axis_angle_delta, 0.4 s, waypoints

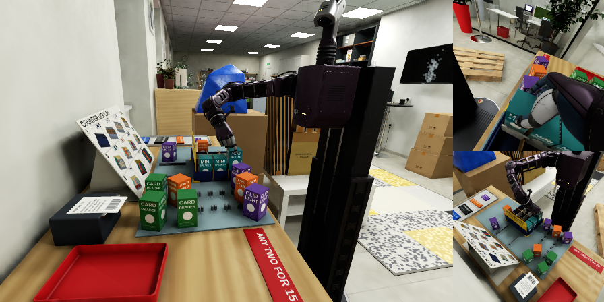R 373 -32 131, -41 -1 -91, 2 100 -2, 31, tips 12 9 104, 12 68 105, 5 37 53, -9 36 47, -18 35 42. Base. Camera 583 772 386, -21 -93 -30, -98 21 4

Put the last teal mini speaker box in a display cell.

position: 0.0 -0.1 -1.1; rotation: -0.56 -0.82 0.11 0.4; gripper: 1.6; thumb: 0.1 1.5 -0.2; index: 0.1 -1.6 -0.2; middle: 0.0 0.0 0.0; ring: 0.0 0.0 0.0; little: 0.0 0.0 0.0
base: 0.0 0.0 0.0
